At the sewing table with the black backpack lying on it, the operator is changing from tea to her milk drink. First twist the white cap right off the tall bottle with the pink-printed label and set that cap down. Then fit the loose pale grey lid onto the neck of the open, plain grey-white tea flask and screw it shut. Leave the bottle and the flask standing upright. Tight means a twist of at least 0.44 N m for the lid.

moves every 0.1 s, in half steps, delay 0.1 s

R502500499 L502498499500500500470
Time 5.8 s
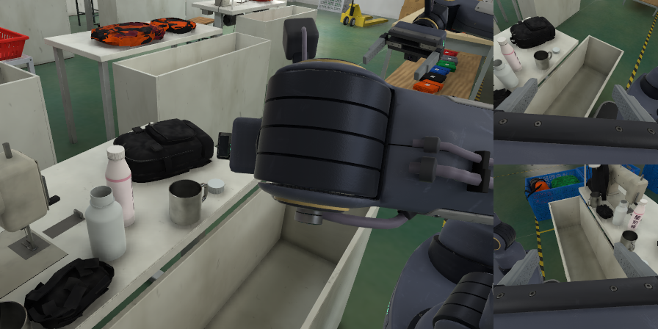C532 R582560447436546439431499572110e680540434 L515561345506553584600498494110e589540300

L498502505500498500500
L492506512503492501500
L481516527506484500500
L470526542509474501500
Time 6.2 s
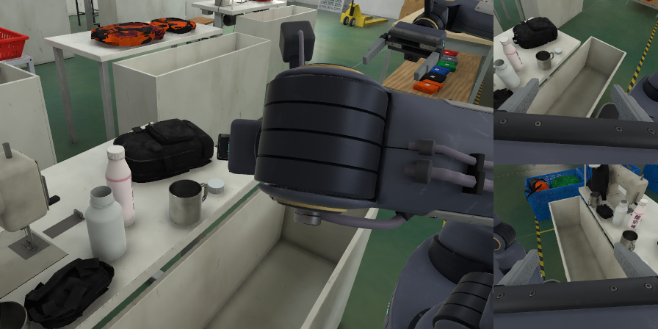C532 R582560447436546439431499572110e680540434 L514562347503552585600498498099e589540300

L455538561512464502500
L445544572513458506500
L439548578515454505500
L435550580516452507500
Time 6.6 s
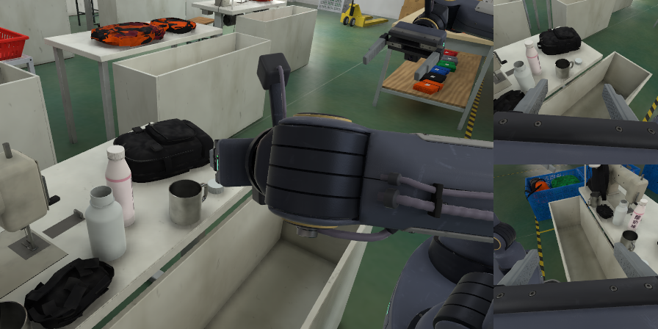C532 R582560446436546439431499572110e680540434 L504570360480545587597499523080e592541297

L436550577514450507500
L436548577512450508500
L444542570509456507500
L453536560507464506500
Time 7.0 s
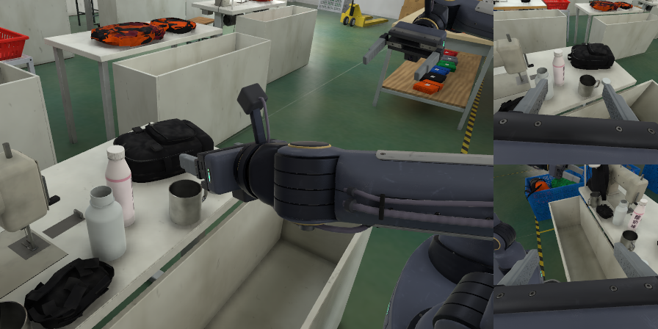C532 R582560447436546439431499572110e680540434 L490580376450535579585499553080e590540299

L460530550504470505500
L466526544503474503500
L473520535501480502500
L478516526500484500500
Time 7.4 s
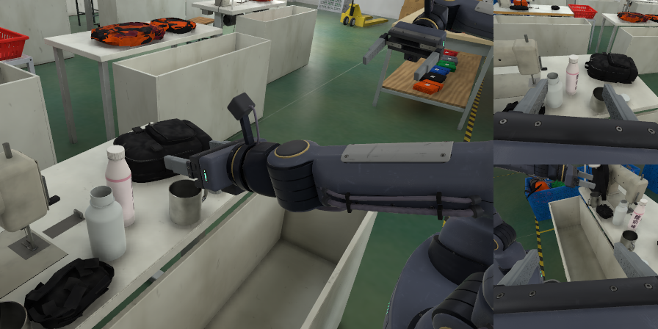C532 R582560447436546439431499572110e680540434 L482587386434532567571499570080e581538307

R502498499 L480512525501488502500
L482512524501488502500
L482514524500486500500e487492548
L477516529499484498500e492488572
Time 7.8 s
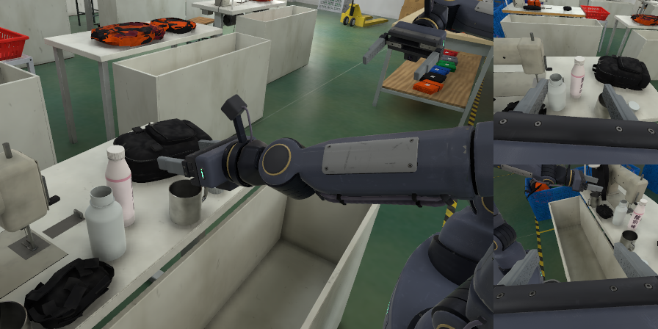C532 R582560447436546439431499572110e680540434 L478590391429532562566500576080e578537312

L466520544497480499500e497484626
L453526555497472499500e504490671
L448528568497468497500e511510700
L442532575495466493500e510536703
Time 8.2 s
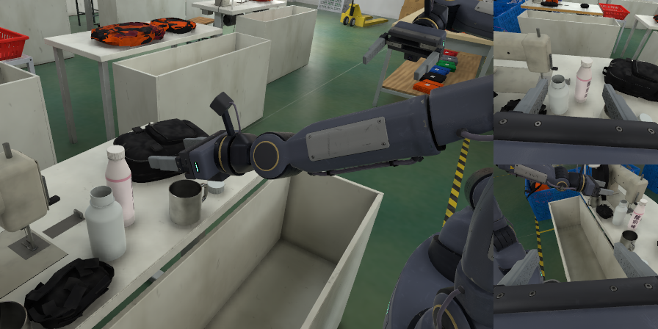C532 R582560447436546439431499572110e680540434 L470595401420535550553500585080e577535335

L439534580496468489500e500556683
L441534579495468487500
L441534578494468485500
L442536581496468484500e438566576
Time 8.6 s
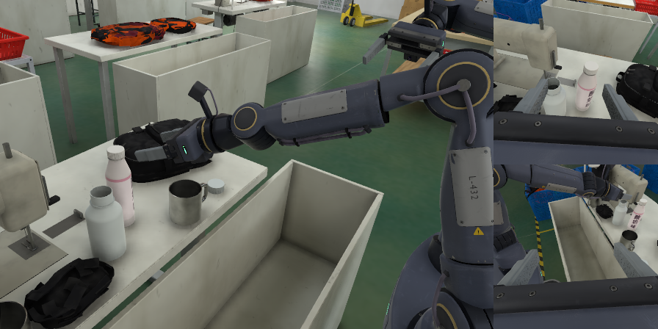C532 R582560447436546439431499572110e680540434 L458602417414543529533501594080e576544371

L447534573499472486500e427562549
L453528560499474487500e425560532
L467520541501482491500e439548520
L478512526500488494500e457536511
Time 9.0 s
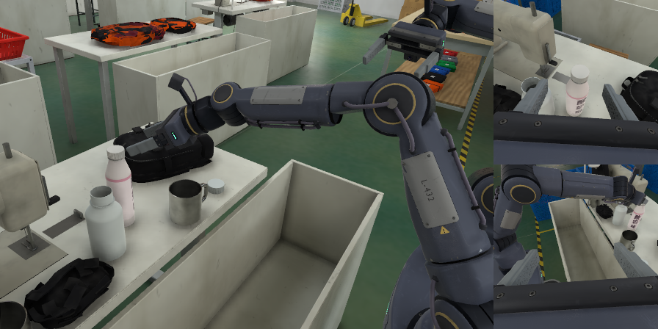C532 R582560447436546439431499572110e680540434 L447609433415552511513501599080e561559384

L489504511
hold
hold
hold
hold
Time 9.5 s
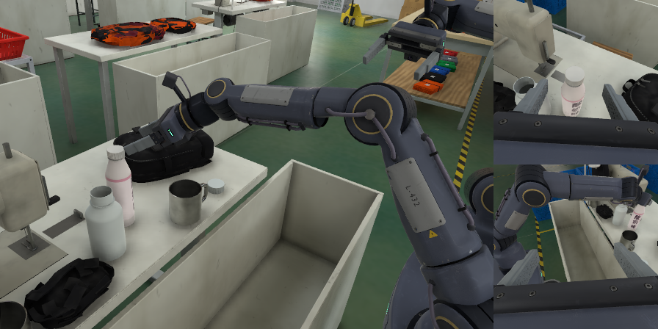C532 R582560447436546439431499572110e680540434 L446609434416553509511501599080e558561384

hold
L502498495
hold
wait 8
L500504496500498500500
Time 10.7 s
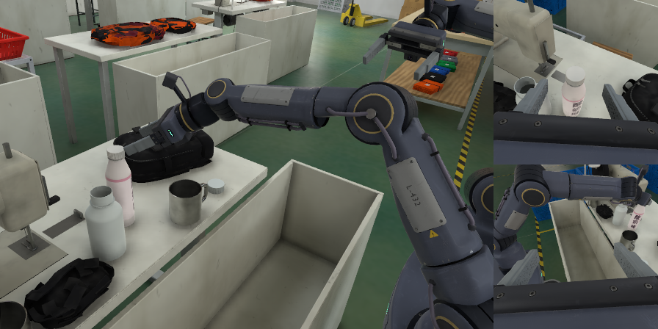C532 R582560447436546439431499572110e680540434 L446609434416553509511501599080e558561384

L501514491499498498500e489502494
L501528487497498497500e480502487
L500536483496496495500e471502481
L500542485495496498500e468506480
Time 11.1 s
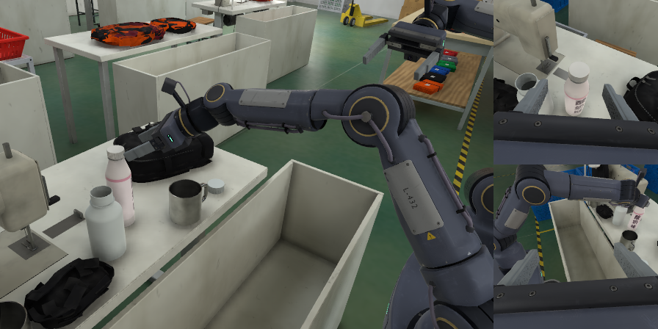C532 R582560447436546439431499572110e680540434 L446613432417555507510502599080e556561383

L501544487496498500500e464506475
L503538490e463508472
L503524497499500503500e461506468
L503514501502500506500e461506468
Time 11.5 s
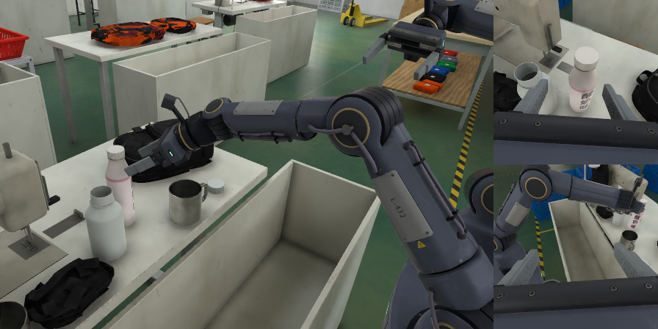C532 R582560447436546439431499572110e680540434 L446622430417555505509505600080e550562378

L503504507506502509500e466506468
L502496510506504510500e471506471
L502490510506504510500e478506477
L501486508506504509500e484504481
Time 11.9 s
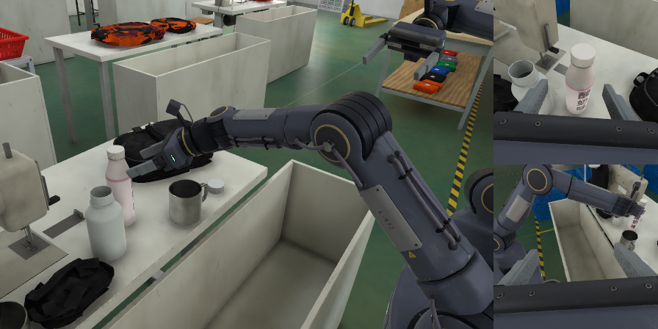C532 R582560447436546439431499572110e680540434 L446622432414550507510502599080e543563372

L502490506504502505500e488504487
L501492502
L500496500
hold
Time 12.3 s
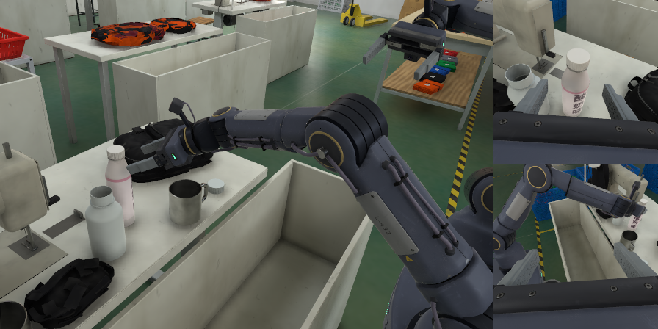C532 R582560447436546439431499572110e680540434 L446621434412547509511500599080e541564369

hold
L496506500501500504500
L489518500501500508500
L475536501502502516500
L463548504503500523500
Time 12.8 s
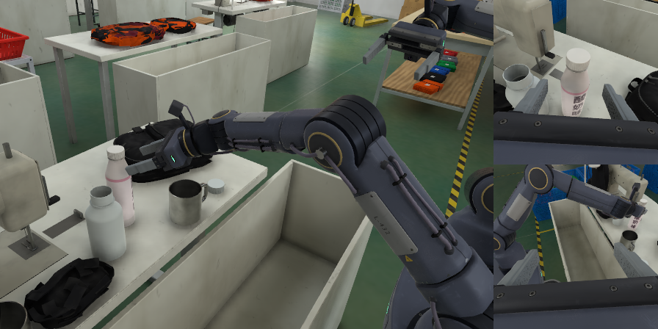C532 R582560447436546439431499572110e680540434 L445623434411545510511500599080e540565370

L450556505504500526500
L442554506504500526500
L443542503502500521500
L451530502502500516500
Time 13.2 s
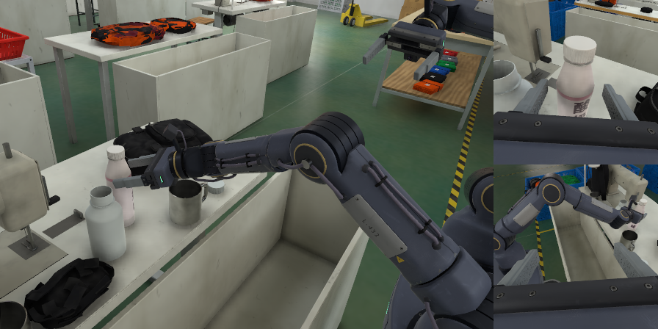C532 R582560447436546439431499572110e680540434 L436633435405529511511500599080e537576378

L466516501502500510500
L480510499500500506500
L491502499
hold
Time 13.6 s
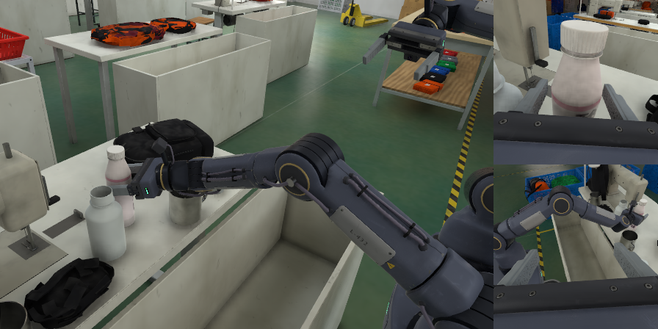C532 R582560447436546439431499572110e680540434 L428638436403522511511500599080e533586381

hold
L502498499501500502468
hold
hold
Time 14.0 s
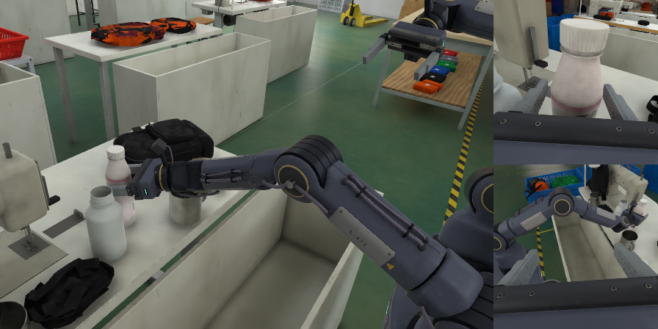C532 R582560447436546439431499572110e680540434 L427638436403521511511500599080e533587382

hold
hold
hold
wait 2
L501490497
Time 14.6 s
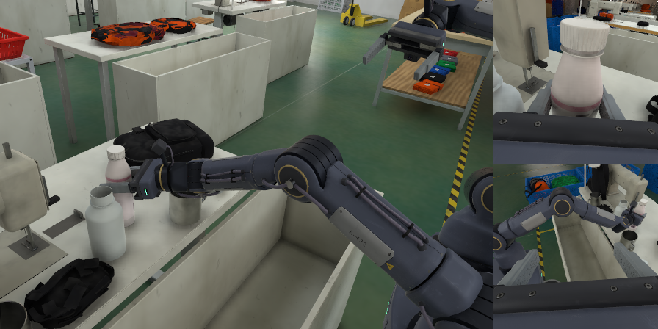C532 R582560447436546439431499572110e680540434 L427638436403520511511500599057e533587382

L503478497500502500500
L515462494500504500500
R501500497500500500460 L530454488500508500500
R493504494503500497460 L560464478500518500500
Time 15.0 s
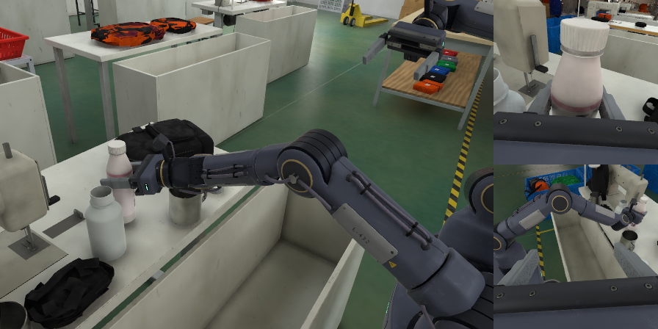C532 R582560447436546439430499572110e680540434 L430632435403520513514500599057e535580379

R482510492506502493460 L587484470500526500500
R464520486509502486500 L604498463499530498500
R446532483513504478460 L608500463499532498500
R428544477517506472471 L610500467502534499500
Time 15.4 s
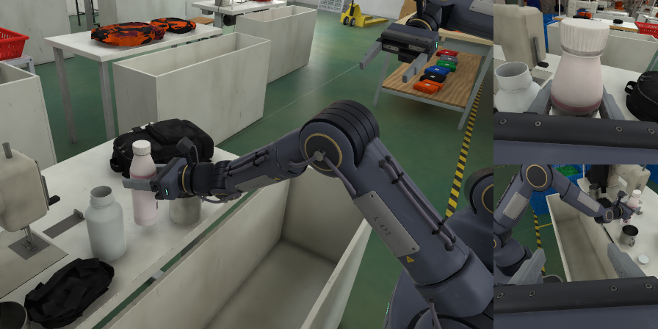C532 R577563445439553441431501572084e678539435 L447630430407521530530501595057e539567370

R416550473522508468500 L611502471502534499500
R413552472523508465500 L614502483500534500500e503468428
R410552474525508464500 L619500496500534500500e503474436
R412552475525510466500 L617500513500534500500e498486447
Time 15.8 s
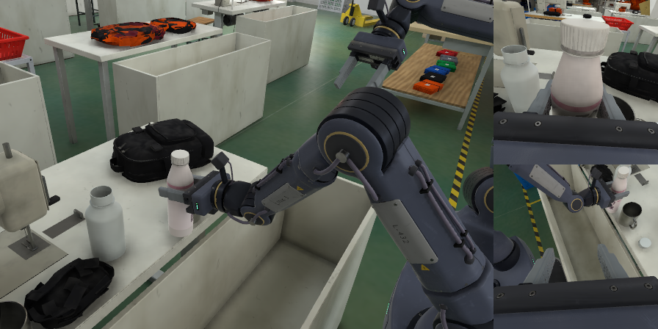C532 R560574440452574453435506576062e665538443 L470630425416521551552500585057e541556355

R412552475525510466500 L617500524500534500500e500490463
R414552474525510466500 L617500529500534500500
R414550474526510468500 L615498529501532502500
R415548476526512468500 L604498528501530502500
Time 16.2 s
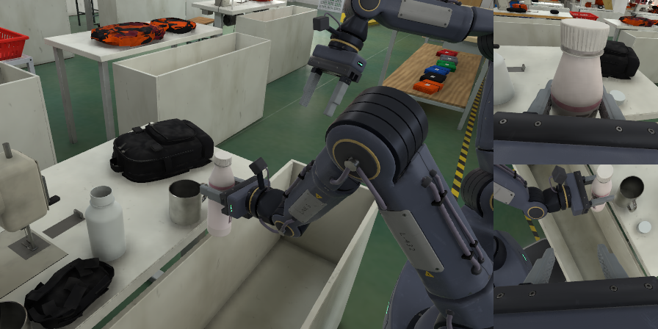C532 R542584436470591470442507581062e640538448 L494631430431521569570500571057e542553347

R415550476526512468500 L589500523500526500500
R415550476527510470500 L562498514502518499500
R419550476528510472500 L540498510502510499500
R434558481523508478500 L519500505500506500500
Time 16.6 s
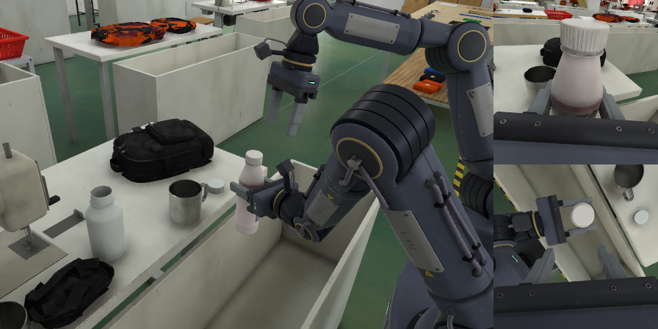C532 R524595431490599490450504586062e611545441 L510631434442521579580500559057e543552346

R455564485516506485500
R478562494508504493500
R493554499
R501536504
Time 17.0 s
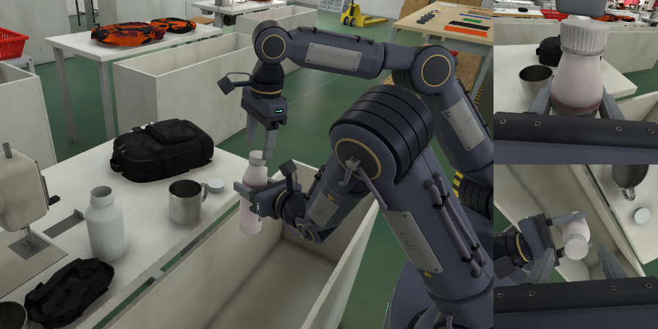C532 R515607428500600500454500589062e593556432 L511631434443521580582500558057e543552346

R503522501500500500500
L502498499
R502502499
hold
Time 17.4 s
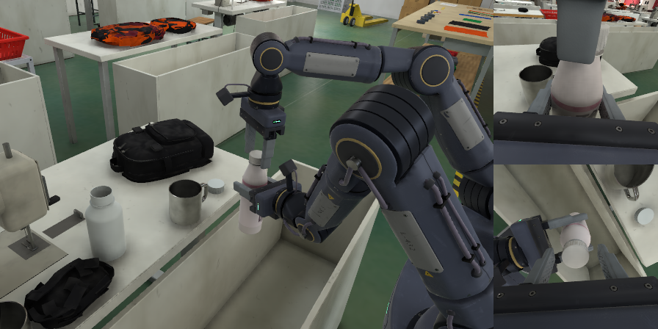C532 R515612428500600500454500589062e593556433 L511631434443521580581500558057e543552346

hold
hold
L503498501
R506496500 L503498503
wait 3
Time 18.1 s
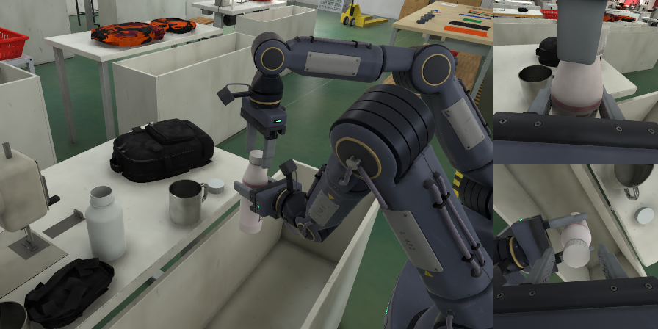C532 R516611428500600500454500589062e594555433 L511631434443521580582500558057e543552346

hold
R503498501500500500465
hold
hold
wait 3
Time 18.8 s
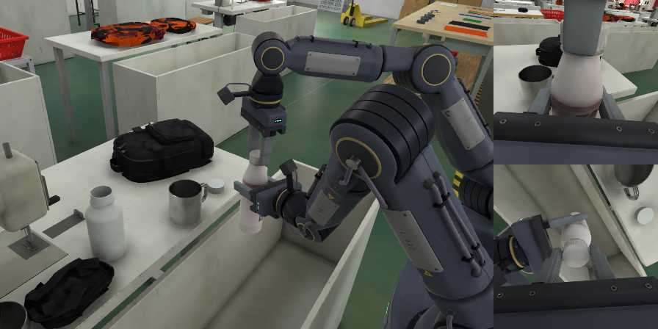C532 R516611429500600500454500589037e594555433 L511631434443521580582500558057e543552346

R502498499500492500500
R502498499500456500500
R504498500500414500500
R504498500500388500500 L505498502500506500500
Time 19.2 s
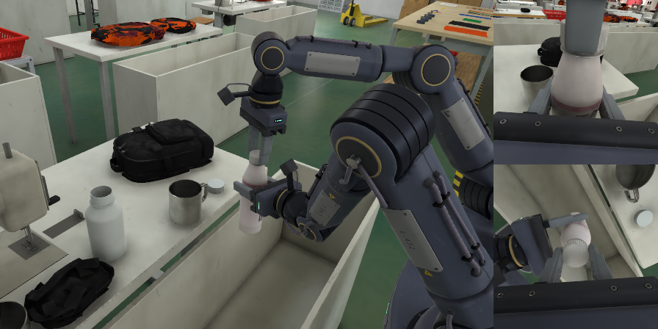C532 R515611429500600500445500584036e594556433 L511631434442521578580500560057e544552347

R502498499500384500500
R502498499500384500500
R502498499500386500500
R504498500500388500500
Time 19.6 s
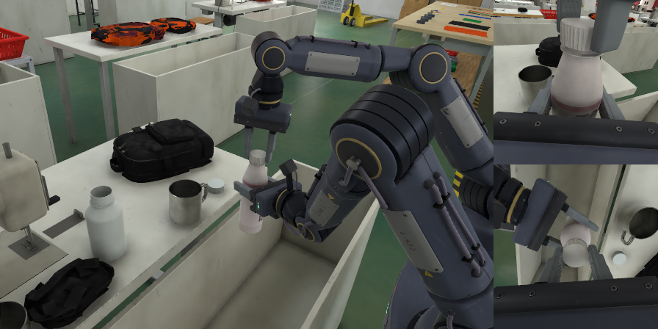C532 R515611429500600500402500520036e593557436 L511631434444521580582500558057e543552346

R503498501500388500500e494512522
R502498499500388500500
R502500499500388500500
R502500499500388500500
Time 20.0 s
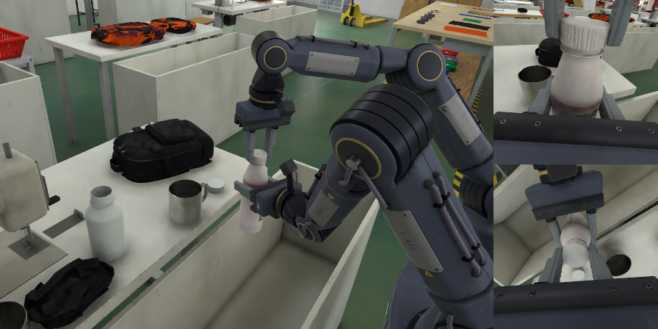C532 R516611429500600500423500436036e593559441 L511631434444521580582500558057e543552346

R504498499500388500500
R502498499500388500500
R502498499500390500500
R503498501500388500500
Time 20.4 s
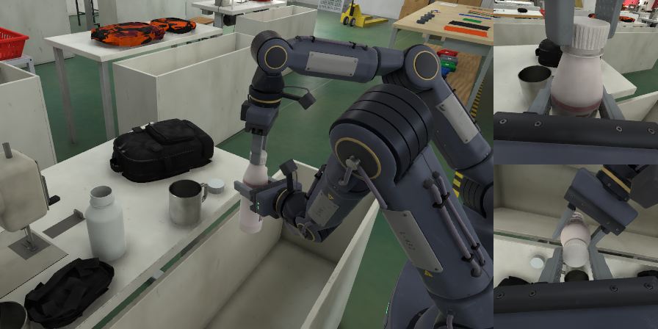C532 R516611429500600500482500402036e592560443 L511631434444521580582500558057e543552346

R503498501500388500500e493516516
R504498500500386500500
R502498499500388500500
R502498499500386500500
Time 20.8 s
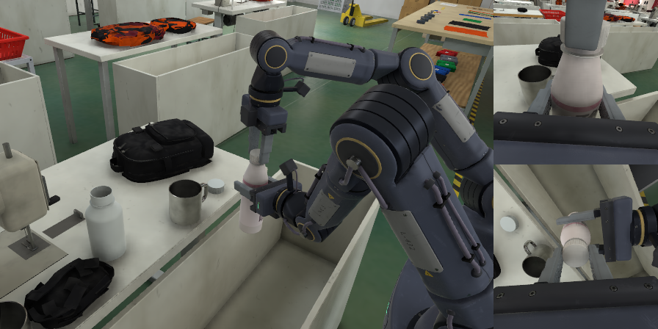C532 R516611429500600499557499418036e591562446 L511631435444521580582500558057e543552346

R502498499500386500500
R503498501501388502500
R504498500501386502500e494514513
R502498499501386502500
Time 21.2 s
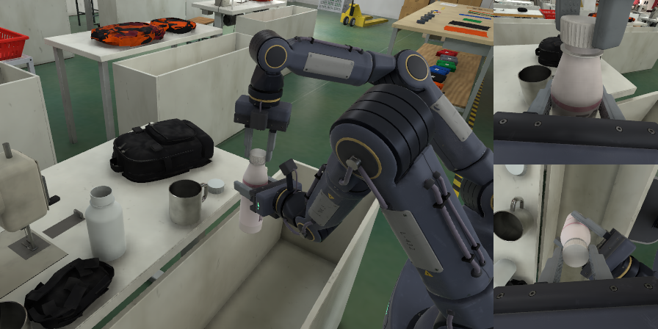C532 R516611429500600500599500483036e590564447 L511631434444521580582500558057e543552346

R502498499500386500500
R502498499500388500500
R502498499500396500500
R502494499501432502500 L502500499500498500500
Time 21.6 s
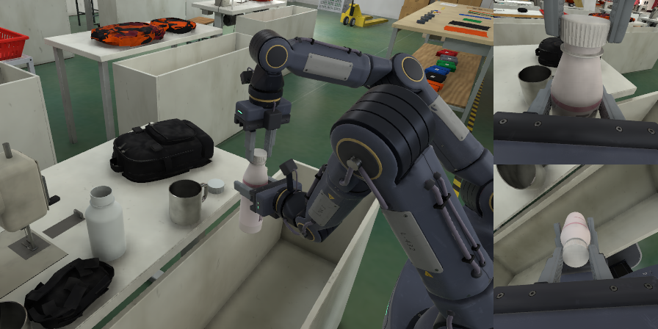C532 R516610429501600500581500559036e589567449 L511631434444521580582500558057e543552346

R503490501
L503498501
R502496499500500500500
hold
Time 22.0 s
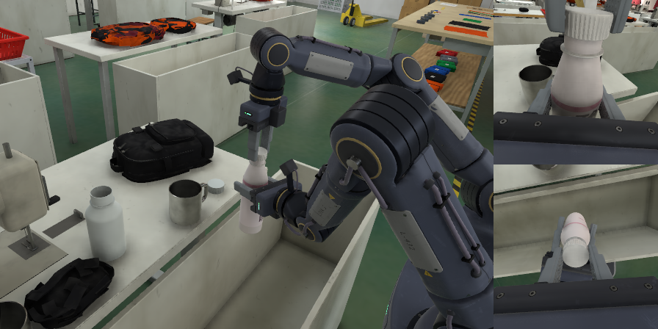C532 R516609429500600500559500580036e589567450 L511631434443521579581500558057e543552346

hold
R504490499
R503478501
R501464513
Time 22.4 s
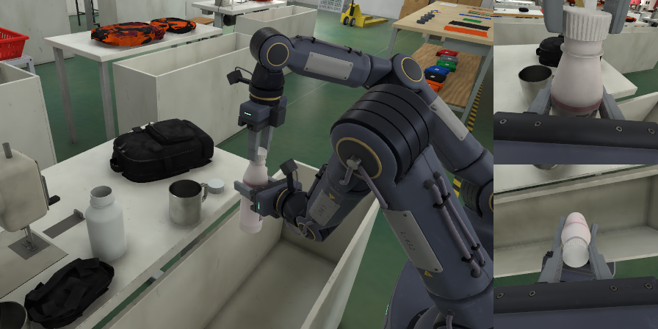C532 R516608429500600500559500580036e589567449 L511631435443521579581500558057e543552346

R497458531
R494472565
R490498594 L500500500
R488532606500502500500 L492500497500498500500
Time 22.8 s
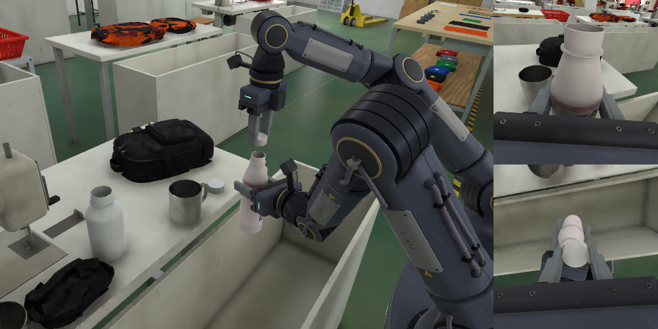C532 R515602435500600500559500581036e588567447 L511631434443521579581500558057e543552346

R488556595501504502500 L478498494500494500500
R488572584501506504500e504534554 L456496487500488500500
R489580580504506505500e507536555 L432496482500480500500
R490586577502506506500e505538550 L411498475500474500500
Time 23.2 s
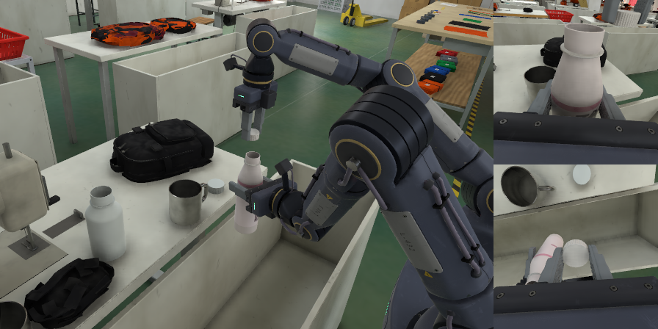C532 R512612455499600500561500579036e588572455 L506630433440521577579500562057e543552346

R491584575502506506500 L396498472501470502500e494510511
R491582575501508504500 L391498470501470502500e491512514
R491582575501506504500 L392498472500470500500
R489586575501506504500 L389498475500468500500
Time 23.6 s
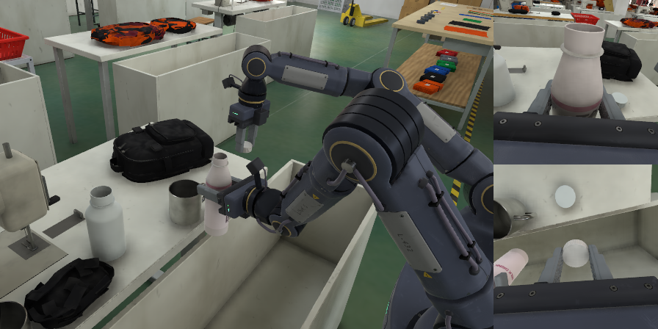C532 R509629470496600502565501576036e589580464 L486630428426520564566500575057e541554347

R491584575502506506500 L392496487498466501500
R490584573504508505500 L392496504498466501500
R492584572 L393496517500468500500
R493586552501504504500 L396498526500468500500
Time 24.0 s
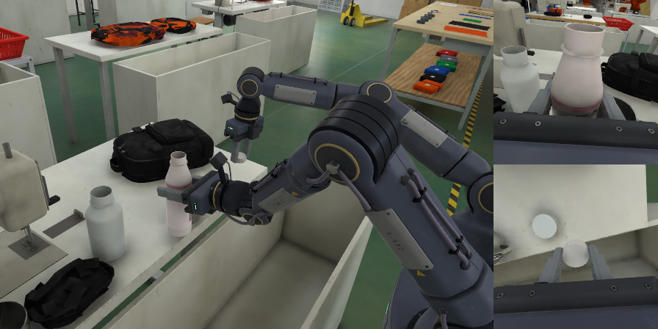C532 R507649488494600503569502573036e586594469 L460630426412521543544500590057e537561356

R497584531 L400498529500468500500e489554580
R501566514501502502500 L402496535500468500500
R501544504 L404498534501470502500
R502522499 L419516528500474500500
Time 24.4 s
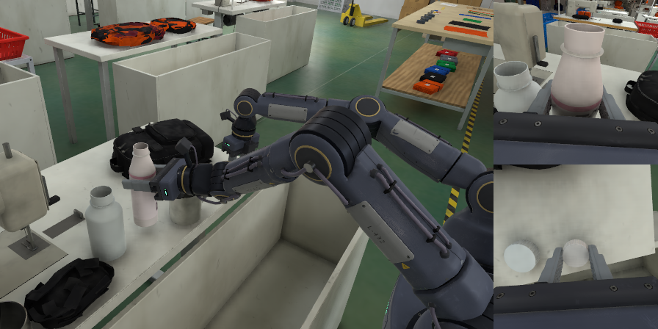C532 R506664494492600504570503572036e586600471 L441630431405521525525500597057e535569368

R503510497 L437532521500480500500
L468536511
L491530504
L503516501
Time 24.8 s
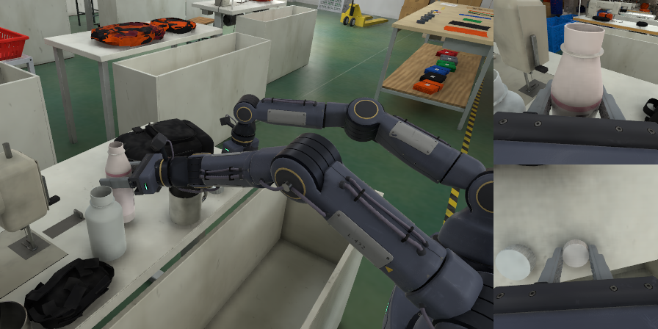C532 R506667494492600504570503572036e586601472 L427636436403521511511500599057e531585378

R502500499500500500520 L502508499500500500524
R502500499 L502504499
hold
hold
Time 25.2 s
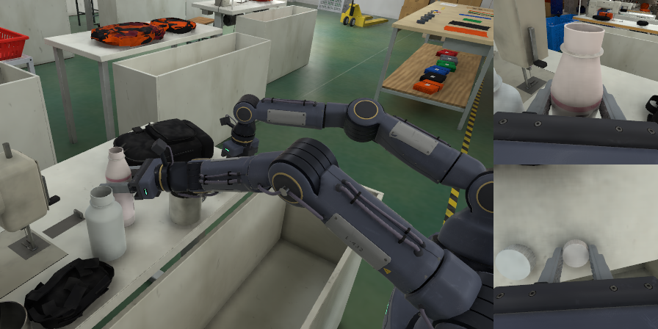C532 R506667494493600504570503572036e586602471 L427638436403521511511500599065e531587379

hold
hold
hold
hold
hold
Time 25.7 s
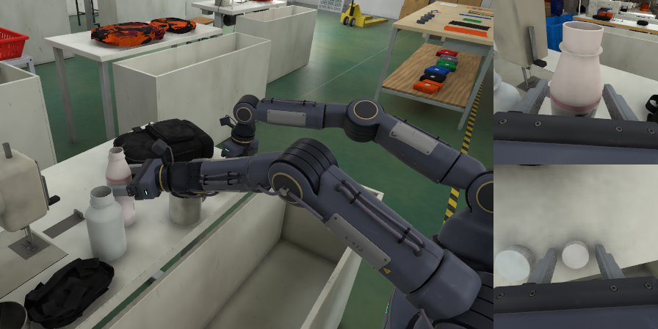C532 R506667494493600504570503572056e586602471 L428638436403521511511500599081e531587379

hold
R503498497 L501498497
hold
R501498497
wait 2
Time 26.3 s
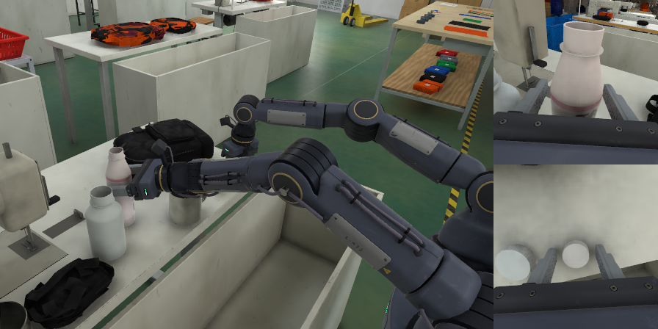C532 R506667494492600504570503572056e586601472 L428638436403521511511500599081e531587379

R503488497 L509494496
R503474497 L519490494
R498452490503498503500 L538482493
R490436480504494505518 L553478494
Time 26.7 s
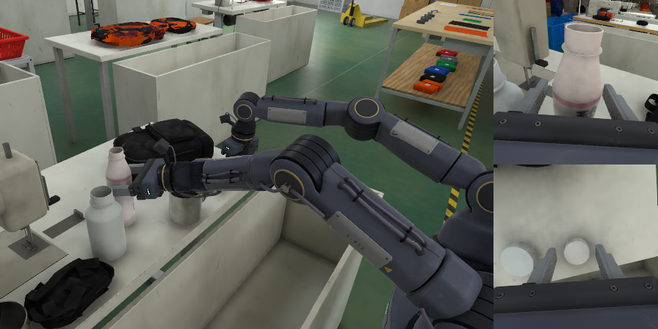C532 R505663493492600504569502572056e586599471 L431637435403521511511500599081e532583378

R474426457509486512500e502462488 L568466492
R460426436513480516500e500460485 L573454488500498496500
R455434430517478517500 L561432486498496490500
R457444435517480515500 L542416481498496484518
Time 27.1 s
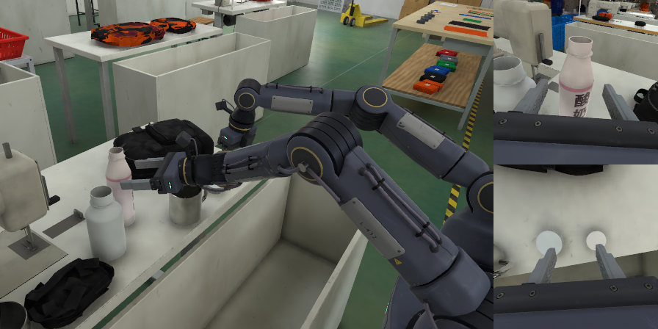C532 R498649483482598511560502580072e587590468 L444628434403524510511500599081e538570374

R471460454513484510500 L517416461498496479500
R482474471507490508500 L502426439499494475500
R493488488 L493456417498494473500
L491482407499496475500
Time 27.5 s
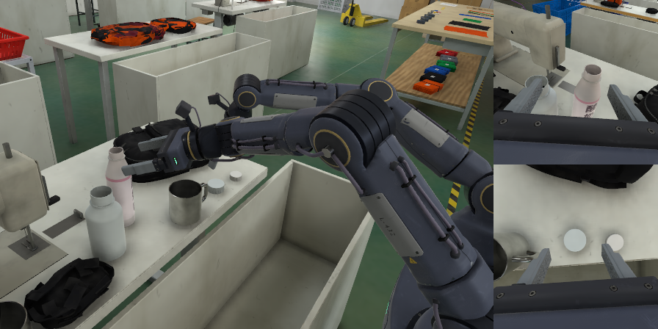C532 R493643476476596516554500584074e586586465 L446615425407537507507500600099e541560364

L490510409497496477500
L495526433499496481500
L497530460499496486500
L500524485499498492500
